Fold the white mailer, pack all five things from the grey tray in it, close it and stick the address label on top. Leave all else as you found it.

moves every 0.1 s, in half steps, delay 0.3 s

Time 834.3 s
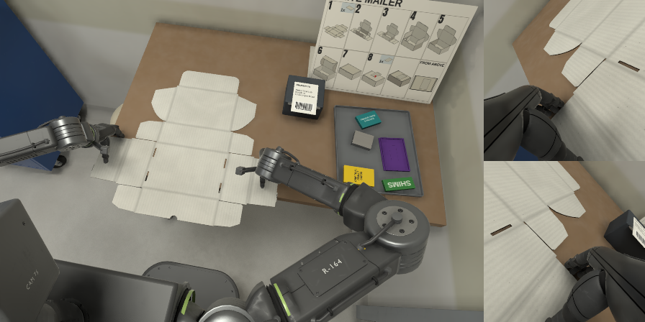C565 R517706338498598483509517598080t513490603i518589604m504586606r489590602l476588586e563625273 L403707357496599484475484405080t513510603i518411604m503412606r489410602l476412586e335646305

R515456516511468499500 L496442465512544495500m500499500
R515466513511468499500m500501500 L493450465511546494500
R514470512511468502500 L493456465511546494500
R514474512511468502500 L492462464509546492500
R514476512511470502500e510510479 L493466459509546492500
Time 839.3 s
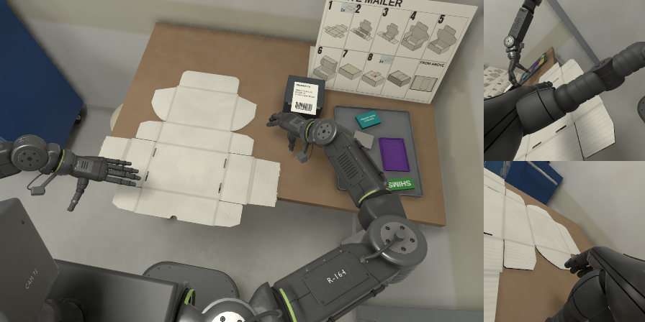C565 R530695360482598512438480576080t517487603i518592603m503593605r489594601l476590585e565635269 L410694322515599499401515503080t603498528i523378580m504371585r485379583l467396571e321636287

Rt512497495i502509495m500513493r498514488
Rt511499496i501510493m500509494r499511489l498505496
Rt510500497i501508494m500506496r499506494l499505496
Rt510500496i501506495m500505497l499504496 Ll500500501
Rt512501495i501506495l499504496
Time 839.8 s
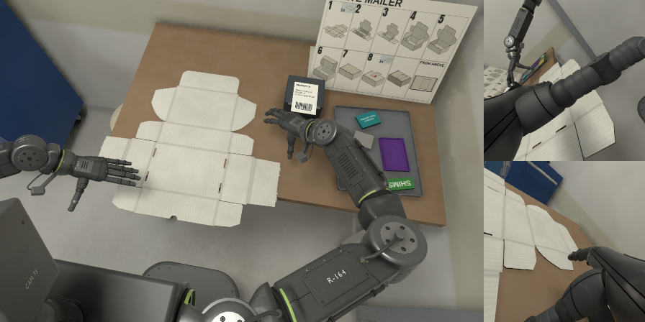C565 R530694360482598512438480576080t542473591i521606596m503618593r486619584l471594581e565635269 L410694322515599499401515503080t603498527i523378580m504371586r485379583l467395570e321636287

Rt514501493i500506495m500504498l498504496 Ll500501501
Rt514502492i500506495m500504497
Rt515502490i500506495m500504496l499504495
Rt514502488i501505494l499504495
Rt512502489i501505494
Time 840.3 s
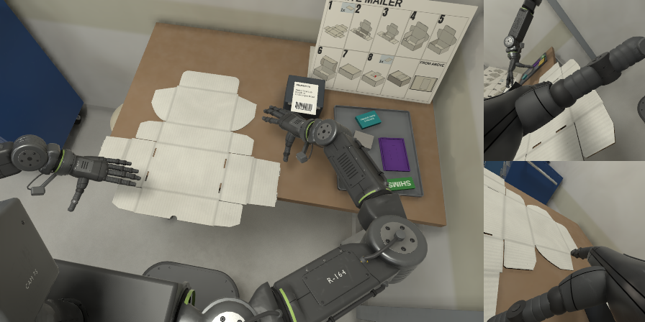C565 R530695360482598512438480576080t562477584i521612591m503626588r485622582l469601575e565635269 L410694322515599499401515503080t603498527i523378580m504371585r485379583l467396571e321636287

R498502499t511502488i501505494l499503496 L501504496
R497524500504500501500t510503490i501505494 L505534491502504501500
R496550502506500502500t510505489i500505494 L512568484502506501500
R493572502507500504500t509504487i500505494 L514594480500508503500
R492578503506500505500t509503484 L515600479500508500500
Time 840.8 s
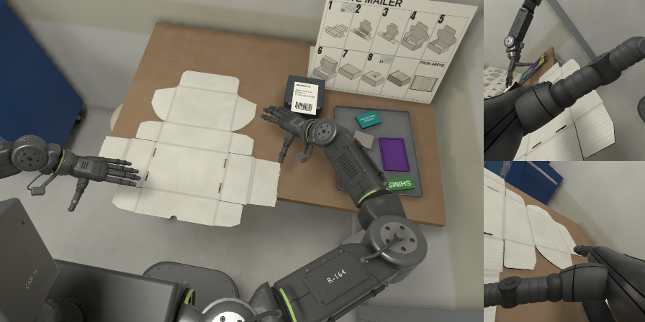C565 R530695360482598512438479575080t583483567i522617586m503628586r485622582l468604572e564635269 L411696322515599499401515504080t603498527i523378580m504371585r485378582l467396571e322637287

R493570502t508505485e484544515 L512582484
R496556502503500503500t507505485e485534514 L506562487
R496546502t506506484 L502546491e511516512
R494540500t505506482 L500540494
R493536502t503504484 L497532497
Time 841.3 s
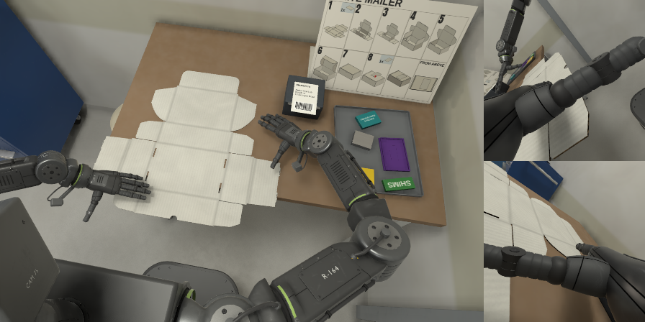C565 R529710361479597516438475574080t597493546i522621581m503628586r485622582l468604571e562644271 L413713319515599499401515508080t603498527i523378580m504371585r485378582l467396571e325645291

R493530502 L496526499
R494518500l500499500 Lm499502503r500496494
R496508499 L498508499m499503504r500495493
L498502499m499504505
Rl499502497 Lm500505506
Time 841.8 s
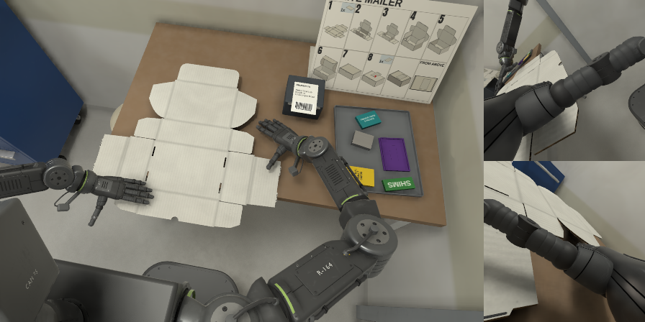C565 R527717362479596516438474574080t603501527i522621581m503628586r485622582l468605570e560649273 L413720318515599499402515509080t603498527i523378580m504370584r485377580l467396571e326647292

Lm500505506r500502503
Lm501505505r500504506
Lm501503503
Lm501499498r500502503
Lm500497496
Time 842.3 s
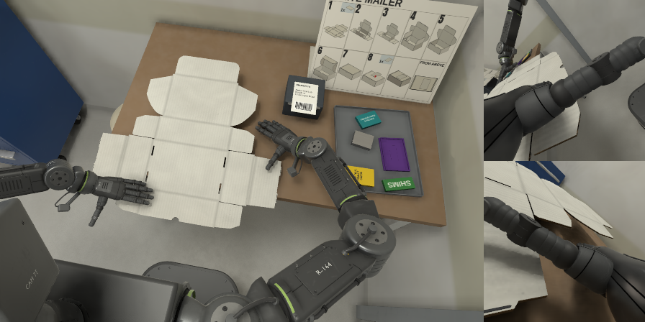C565 R527717361479596516438474574080t603501526i522621581m503628586r485622582l467603572e559649273 L413720318515599499402515509080t603498527i523378580m504373588r485375578l467396571e326647292

Lm499497494
Lm498498496r500499499
Lm498499498r500498496
Lm498503504r500496494
Lm498505507r499496493
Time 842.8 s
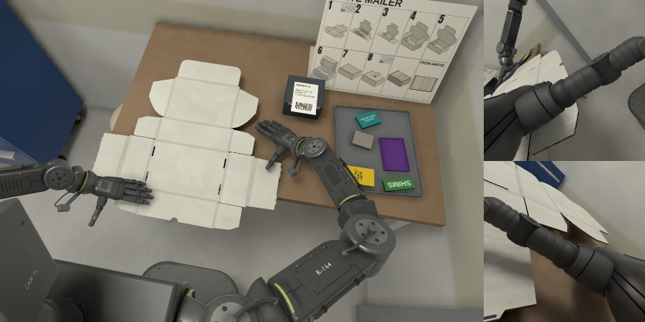C565 R527717361479596516438474574080t603501526i522621581m503628586r485622582l467604571e559649273 L413720318515599499402515509080t603498527i523378580m504370582r485376579l467396571e326647292

hold
Lm499505507r500502502
Rl500501499 Lm500505507r500503504
Lm501505506r500502503
Lm502505505
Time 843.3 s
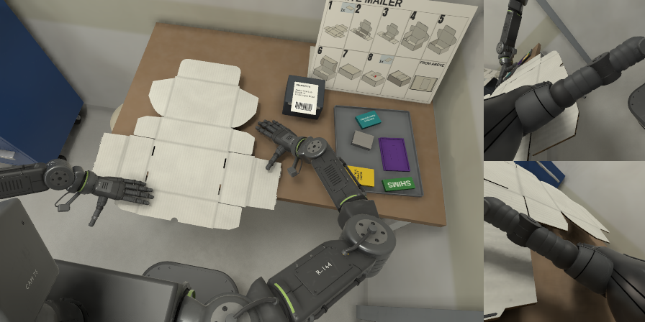C565 R527717361479596516438474574080t603501526i522621581m503628586r485622582l467604571e559649273 L413720318515599499402515509080t603498527i523378580m503371585r485374576l467396571e326647292

Lm502500500r500499499
Lm502494493r500501500
Lm500494493r500501501
Lm498495493r500501501
Lm496495493r500503503
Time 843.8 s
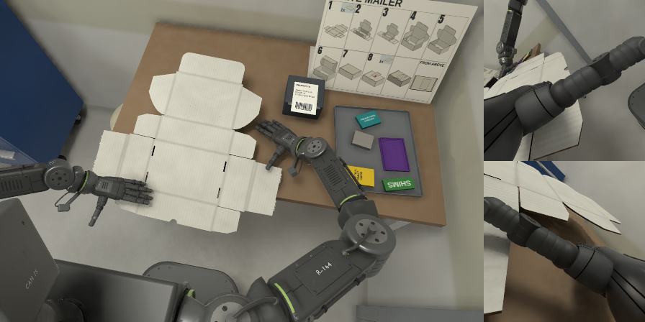C565 R527717362479596516438474574080t603501526i522621581m503628586r485622582l467605570e559649273 L413720318515599499402515509080t603498527i523378580m506373588r485377580l467396571e326647292

Lm494495493r501504505
R489498509500494500500 Lm496495493r501506506
R469498526499484502500 Lm501501501r501507508
R452500541497474503500 Lm503504505r500507507
R440502549497470503500
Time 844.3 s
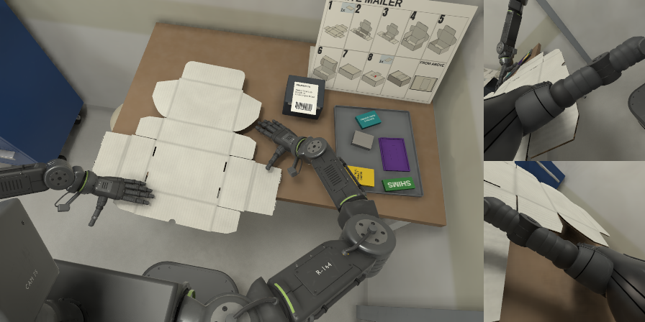C565 R527717362479596516438474574080t603501526i522621581m503628586r485622582l467605570e559649273 L413720318515599499402515509080t603498527i523378580m500366579r485378581l467396571e326647292

R437502549496468505500 Lm501500499r499503503
R434502546496470505500 Lr499500500
R443496536497476503500 Lr498498498
R459486520 Lr498496496
R478476507 Lr497496496
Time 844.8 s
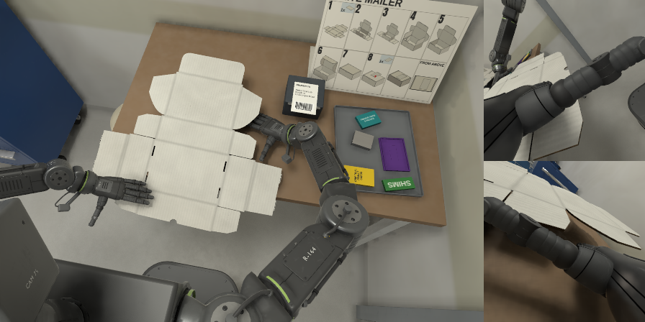C565 R516718371474596509425474561080t603501526i522621581m503628586r485622582l467605570e547654287 L413720318515599499402515509080t603498527i523378580m503372587r486380584l467396571e326647292

R493470499i501502497
R500470497i501504494 L501486498r500501500
R500478497i502504494 L501462498r502500500
R500484497i501504493 L505444515
R497486497500498500500i501504493 L510438540
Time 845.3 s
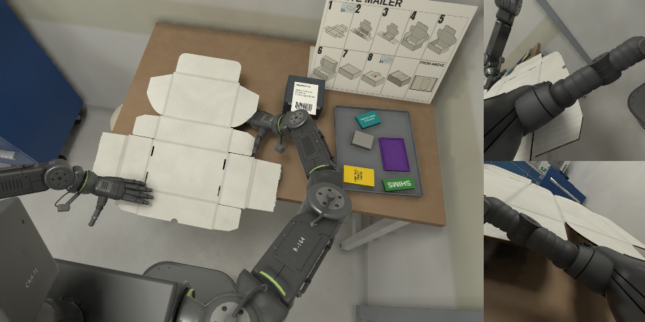C565 R511714374473596507421474556080t603501526i523622580m503628586r485622582l467605570e544653290 L413720318515599499401515509080t603498527i523378580m503371586r483377581l467396571e326647292

R498488499i500504493 L514450567
R498490499i499504493 L514470585
R500492500i499504493 L514494591
R500492497i499503495 L512516587
Ri499501497 L511530567
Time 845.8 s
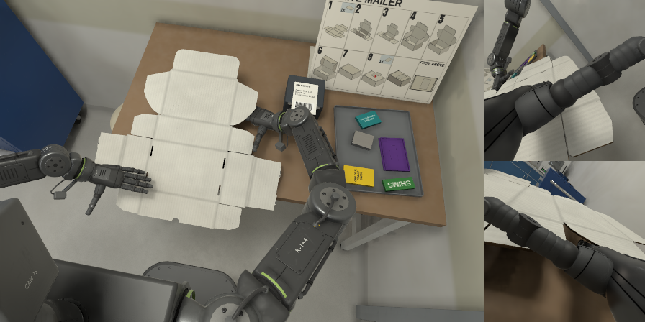C565 R510711374473596506421474556080t603501526i523626574m503628586r485622582l467605570e545651290 L414710327515599499401515509080t603498527i523378580m503371586r485378582l467396571e327645295

Ri500498503 L507534541
Ri501492511 L503534515502500501500e518514516
Ri502489514 L500534503r499498497
Ri502488513 L500536497m500495493r497496493
Ri501489510 L503540497m500495492r496496493
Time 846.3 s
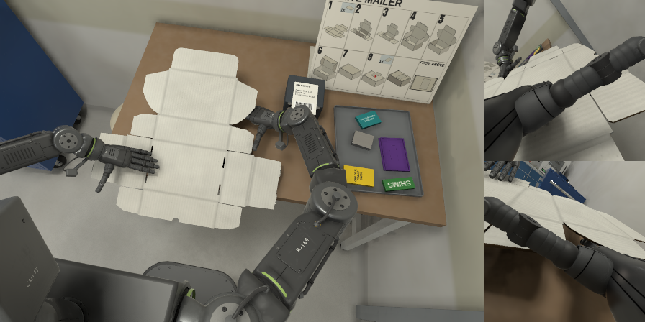C565 R510711374473596506421474556080t603501526i522625576m503628586r485622582l467605570e545651290 L416715340515599498402515509080t603498527i523378580m504370585r486377581l467396571e334650302

R500498500i499495505 L503536497m499496492r496496493
Ri498503498 L503528497i500500499m499498497r496497493
Ri497509491 Li501501502m499501502r496498496l500501501
Ri497512487 Lm499505509r497500500l500502503
Ri498511486 Li502504506m500511516r499503505l499504504
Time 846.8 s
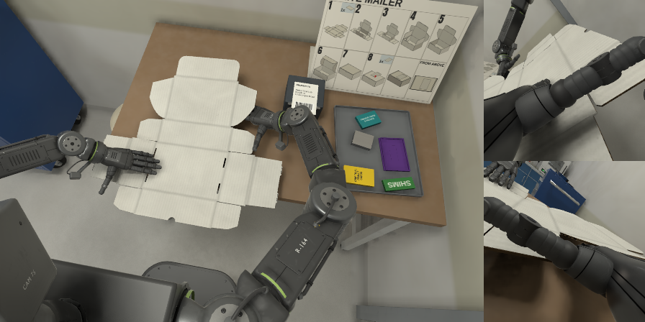C565 R510711373473596506421474556080t603501526i522612590m503628586r485622582l467605570e545651290 L416720340518598499402518509080t603498527i523374574m504362573r484371572l467395570e335653301

Ri501510486 Li502508511r501507511l498504504
Ri504506491 Li501511514m500511516r503511515l497503502
Ri507500500 Li501511514m500512516r505511514l498503503
Ri507491512 Li500512513m500512515r506511514l499502502
Ri505489514 Li499512513m499512515r506512514l501500500
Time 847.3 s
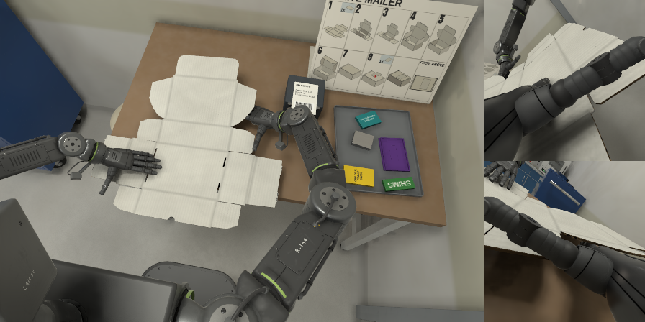C565 R510711373473596506421474556080t603501526i521628571m503628586r485622582l467605570e545651290 L417720341520598500402520509080t603498527i523375575m504364576r483373575l466398572e335653301

Ri501488513 Li498512513m498513515r506512513l502497498
Ri496490509 Li497512512m497513514r505508509l503497497
Ri492496503 Li496512512m496513514r504506507
Ri490506494 Li495512511m496513514l501500500
Ri492512487 Li495512512m496513514r503505505
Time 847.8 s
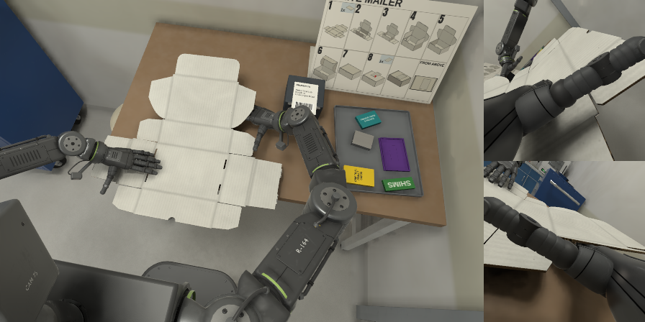C565 R510711373473596506421474556080t603501526i525612590m503628586r485622582l467605570e545651290 L417719341520598499402520509080t603498527i524378580m504368581r485376580l467397571e335653301

Ri496512487 Li495513512r503504504
Ri504511486 Lm498513514
R498496499i513509487 Li497511511m499513514r503508508
R503476490500494497500i513505492 Li498512511m501513514r503511511
R507450477501486493500i512498501 Li500512511m502513514r503511511
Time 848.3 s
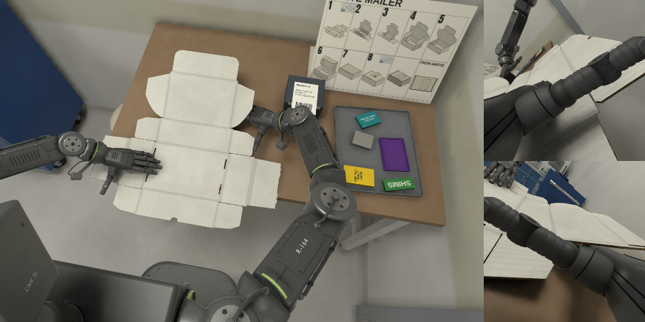C565 R510711373473596506421474556080t603501526i515623577m503628585r485622582l467605570e545651291 L417719340520598499402520509080t603498527i521379581m502368581r485376578l468397571e335653301

R503428463503480490500i511492509 Li500511510m503513513r502508509
R492420457505476488500i505488514 Li500512511m503512513r501506508
R485424450506470487500i497489512 Lm503513513r500505507
R482432447506466487500i488491509 Li500511511m502514514r500507508
R481442439505466488500i488499501e529458475 Li499510510m502513513r499505506
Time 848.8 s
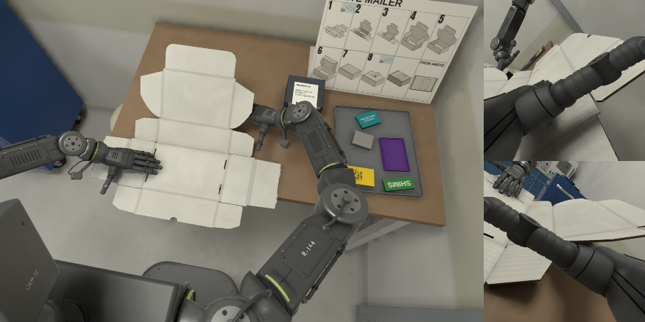C565 R511701369477597505415478548080t603501526i531619582m503628585r485622582l467605570e550645287 L418719341520598499402520509080t603498527i523379581m504369583r486377581l468397571e335653301

R481450431504470493500i489509491 Li498509510m501513514r498502502
R480464422503476497500i492512487 Li498510510m500514514r497498497
R479478416500484500500i500512487 Li497511511m500512513r496496493
R478492415i511510486 Li498508508m499509510
R476504414i514508488 Li498507508m499509510r498496493
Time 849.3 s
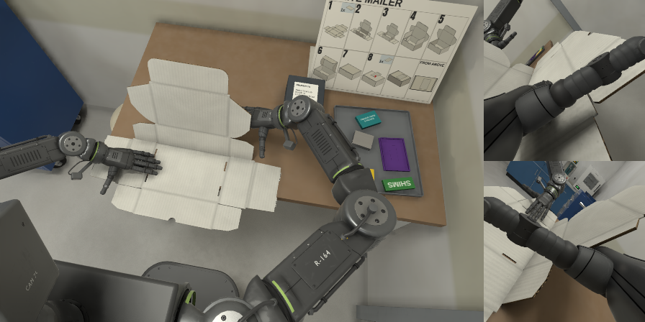C565 R508690356484599505406483528080t603501526i513618583m503628585r485622582l467605570e558637280 L417719340520598499402520509080t603498527i523378580m504368582r485377580l468397571e335653301

R476516414i513503494e528494445 Li498507508m499508510r501498497
R479526414i512495506m501500500 Li498508508m499510511r502501501
R480538419500502500500i510493509 Li499506507m498511513r502502503
R483550428500504500500i506494508 Li499507507r503500501
R487554447500506500500i497494509 Li499511511m498513514r504499498
